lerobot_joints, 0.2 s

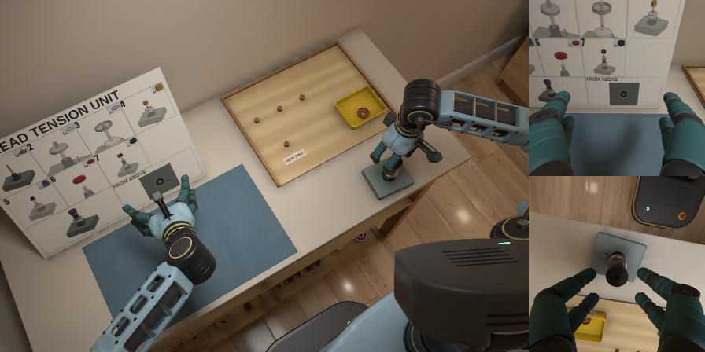R joints 48 72 -49 125 -100 97 127, 384 -285 104, 0 0 -100, -19 98 0, 50, tips 19 -33 131, 19 33 131, -19 32 131, -19 -32 131. L joints 72 69 -87 132 -159 66 -10, 530 222 151, 82 0 -57, 0 -100 0, 112, tips 19 66 131, 19 -66 131, -19 -66 131, -19 66 131. Torso joints 622. Base. Camera 109 214 1062, 36 -21 -91, -50 -86 0
{"right_j1.pos": 47.9, "right_j2.pos": 72.3, "right_j3.pos": -49.4, "right_j4.pos": 125.4, "right_j5.pos": -99.8, "right_j6.pos": 96.9, "right_j7.pos": 127.0, "right_grip.pos": 45, "right_thumb_x.pos": 18.6, "right_thumb_y.pos": -33.1, "right_thumb_z.pos": 130.7, "right_index_x.pos": 18.6, "right_index_y.pos": 32.9, "right_index_z.pos": 131.1, "right_middle_x.pos": -18.6, "right_middle_y.pos": 32.3, "right_middle_z.pos": 130.8, "right_ring_x.pos": -18.6, "right_ring_y.pos": -32.5, "right_ring_z.pos": 131.1, "left_j1.pos": 71.9, "left_j2.pos": 68.7, "left_j3.pos": -86.6, "left_j4.pos": 132.4, "left_j5.pos": -158.6, "left_j6.pos": 66.0, "left_j7.pos": -10.5, "left_grip.pos": 100, "left_thumb_x.pos": 18.5, "left_thumb_y.pos": 66.1, "left_thumb_z.pos": 131.1, "left_index_x.pos": 18.6, "left_index_y.pos": -66.1, "left_index_z.pos": 131.0, "left_middle_x.pos": -18.6, "left_middle_y.pos": -66.1, "left_middle_z.pos": 131.0, "left_ring_x.pos": -18.6, "left_ring_y.pos": 66.1, "left_ring_z.pos": 131.0, "t1.pos": 621.6, "forward.pos": 0.0, "left.pos": 0.0, "turn_left.pos": 0.0}

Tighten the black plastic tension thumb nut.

{"right_j1.pos": 50.6, "right_j2.pos": 72.2, "right_j3.pos": -47.4, "right_j4.pos": 125.7, "right_j5.pos": -96.7, "right_j6.pos": 100.4, "right_j7.pos": 127.4, "right_grip.pos": 84, "right_thumb_x.pos": 18.7, "right_thumb_y.pos": -55.8, "right_thumb_z.pos": 130.7, "right_index_x.pos": 18.6, "right_index_y.pos": 55.8, "right_index_z.pos": 131.1, "right_middle_x.pos": -18.6, "right_middle_y.pos": 55.9, "right_middle_z.pos": 130.8, "right_ring_x.pos": -18.6, "right_ring_y.pos": -55.1, "right_ring_z.pos": 131.1, "left_j1.pos": 71.9, "left_j2.pos": 68.7, "left_j3.pos": -86.6, "left_j4.pos": 132.4, "left_j5.pos": -158.6, "left_j6.pos": 66.0, "left_j7.pos": -10.5, "left_grip.pos": 100, "left_thumb_x.pos": 18.5, "left_thumb_y.pos": 66.1, "left_thumb_z.pos": 131.1, "left_index_x.pos": 18.6, "left_index_y.pos": -66.1, "left_index_z.pos": 131.0, "left_middle_x.pos": -18.6, "left_middle_y.pos": -66.1, "left_middle_z.pos": 131.0, "left_ring_x.pos": -18.6, "left_ring_y.pos": 66.1, "left_ring_z.pos": 131.0, "t1.pos": 621.6, "forward.pos": 0.0, "left.pos": 0.0, "turn_left.pos": 0.0}
